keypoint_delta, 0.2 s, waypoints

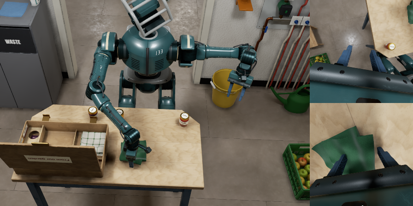R -64 1570 989, 1 100 5, -16 6 -99, 84. L 436 1285 1175, -17 93 -34, -90 0 45, 50. Base. Camera 1586, 2 75 66, 100 -3 0

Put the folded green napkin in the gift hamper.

R500504501500500498500499498 L500500500 B500500500
